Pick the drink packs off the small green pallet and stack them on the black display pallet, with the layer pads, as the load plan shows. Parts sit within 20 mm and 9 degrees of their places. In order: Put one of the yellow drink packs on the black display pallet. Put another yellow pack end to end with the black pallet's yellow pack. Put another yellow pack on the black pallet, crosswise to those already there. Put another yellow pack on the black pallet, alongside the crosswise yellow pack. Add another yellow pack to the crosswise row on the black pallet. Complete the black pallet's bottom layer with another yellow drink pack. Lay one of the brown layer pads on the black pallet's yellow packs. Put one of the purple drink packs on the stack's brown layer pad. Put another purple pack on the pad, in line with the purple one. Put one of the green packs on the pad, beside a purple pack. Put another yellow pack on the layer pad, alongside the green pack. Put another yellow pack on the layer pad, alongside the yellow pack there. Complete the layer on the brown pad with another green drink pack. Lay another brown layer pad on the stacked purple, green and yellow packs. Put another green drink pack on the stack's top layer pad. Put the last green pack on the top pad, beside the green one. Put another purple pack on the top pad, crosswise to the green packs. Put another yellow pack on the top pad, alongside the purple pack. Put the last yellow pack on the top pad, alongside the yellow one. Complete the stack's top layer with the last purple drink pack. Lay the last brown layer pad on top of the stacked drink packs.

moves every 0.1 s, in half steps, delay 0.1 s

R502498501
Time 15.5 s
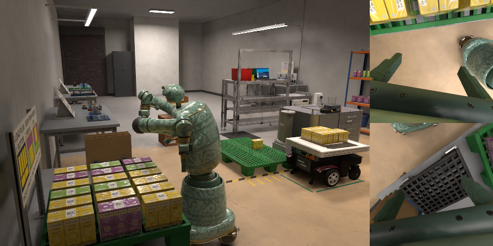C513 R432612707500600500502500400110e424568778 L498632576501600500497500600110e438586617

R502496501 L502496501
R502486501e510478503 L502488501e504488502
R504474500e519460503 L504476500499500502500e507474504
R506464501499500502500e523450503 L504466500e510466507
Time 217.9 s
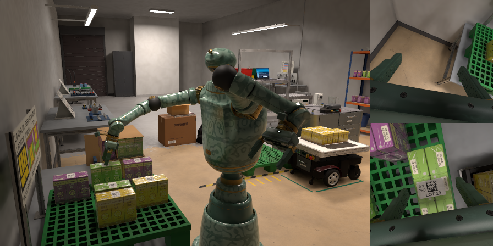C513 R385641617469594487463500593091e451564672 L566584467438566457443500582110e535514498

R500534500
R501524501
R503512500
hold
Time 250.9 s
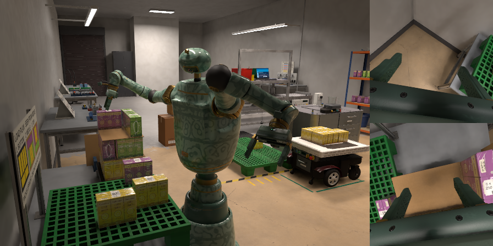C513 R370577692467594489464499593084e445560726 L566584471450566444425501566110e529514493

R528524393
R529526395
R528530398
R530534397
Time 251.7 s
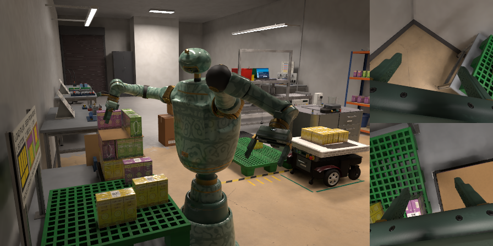C513 R381590648468594488463499593088e431550718 L566584471450566444425501566110e529514493

R537540402e447456438
R542540402497498499500e444454428
R545538404
R550542408
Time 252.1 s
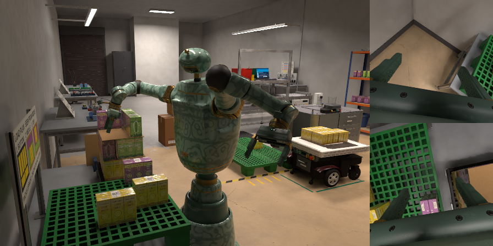C513 R388598627468594488462499593090e419540705 L566584471451566444425501566110e529514493

R554542411497498499500
R559540413
R565538416
R571540422499498498500e470502396
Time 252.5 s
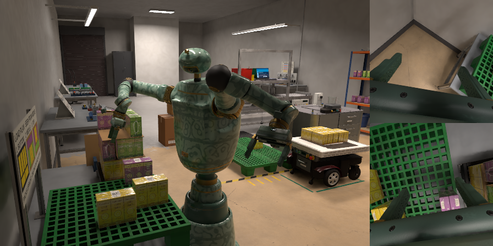C513 R399607608468594487462500592090e409537684 L566584471451566444425501566110e529514493

R577540428e479508391
R581538432e484514392
R587538438e492520390
R588536444e503524389
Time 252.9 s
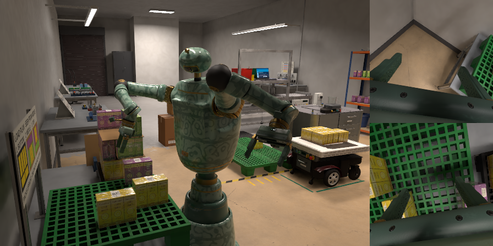C513 R415615592468594487461500592090e404539661 L566584471450566444425501566110e529514493

R589534446e511526391
R592534447e518528392
R592534447
R587532447
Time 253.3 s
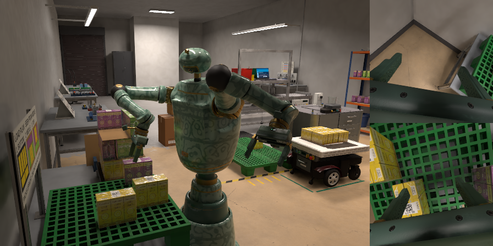C513 R434623580468594487461500592090e406544636 L566584471451566444425501566110e529514493

R578528450
R565524457
R548516467
R531510478
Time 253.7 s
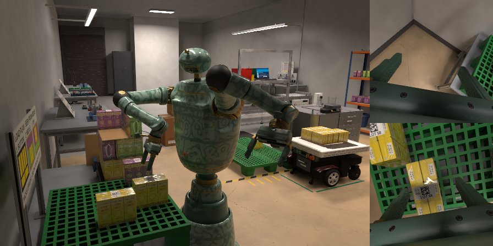C513 R450629570468594487461499592090e414551616 L566584471451566444425501566110e529514493

R515504490
hold
hold
R500516500499498498500
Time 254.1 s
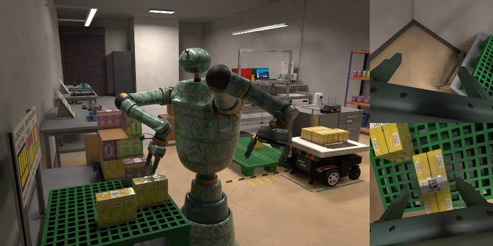C513 R455631566468594487461500592090e417553612 L566584471450566444425500566110e529514493

R498532501
R499542503
R499546503
R501546502
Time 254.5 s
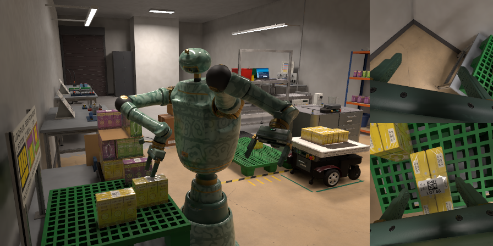C513 R454637567469594486461500592090e417557612 L566584471450566444425500566110e529514493

R500544500
R500534500
R501524502
R501512502
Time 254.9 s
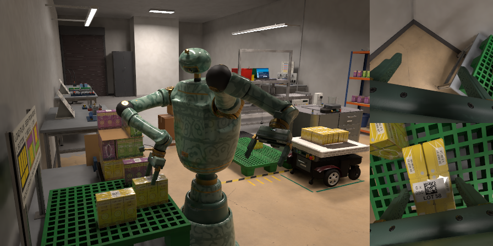C513 R454646566469594486460500592090e418563612 L566584471450566444425500566110e529514493

hold
R500500500
R500500500500500500473
hold
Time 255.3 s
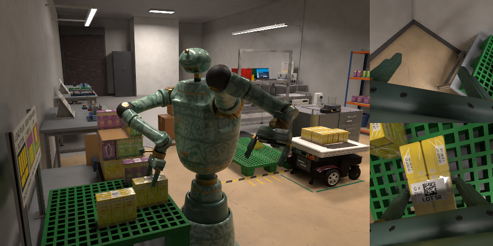C513 R454648567469594486460500592090e419565612 L566584471450566444425500566110e529514493

hold
hold
R501494502
R501474502
R500446500
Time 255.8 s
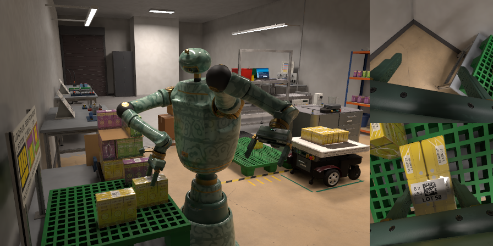C513 R454648567469594486460500592075e419565612 L566584471450566444425500566110e529514493

R502410499
R504378500
R504368500
R498374501
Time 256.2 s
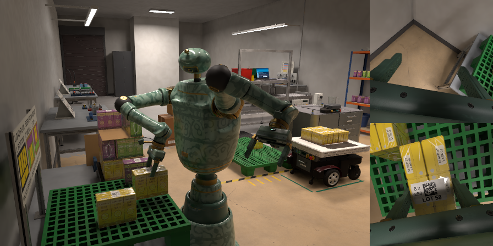C513 R454632567470594488460499592075e416554613 L566584471450566444425500567110e529514493

R481386511e484422534
R461396521e479428553
R439412534e473442575
R421428544e469444597
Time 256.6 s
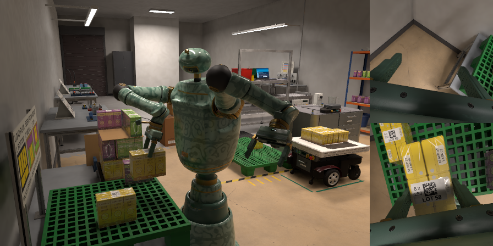C513 R450609569470595487460500592075e413539620 L566584471450566444425500567110e529514493

R412440551e471456609
R410442552e476474614
R412446556e486478615
R413450557e494476618
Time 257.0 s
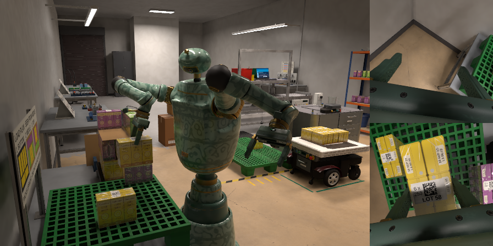C513 R432598579470595487460500592075e406531643 L566584471450566444425500567110e529514493

R415454565497502504500
R418456571
R423462577
R429466583
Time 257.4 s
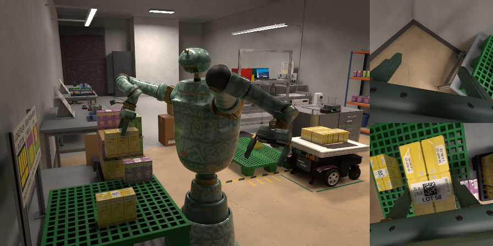C513 R414590593469594486460500592075e406529667 L566584471450566444425500567110e529514493

R436470588
R440474595
R447478598
R451480602499504503500
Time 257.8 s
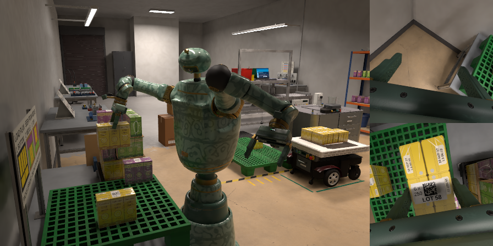C513 R399587612470594486460500592075e412533691 L566584471450566444425500567110e529514493

R455482605
R460484605
R462484605498502501500
R466484608
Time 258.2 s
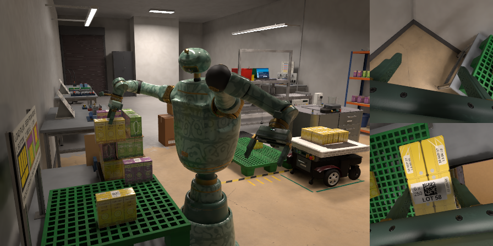C513 R390586634469594487461500592075e424543710 L566584471450566444425500567110e529514493

R470484608
R471484609e563556543
R473486609
R472486607
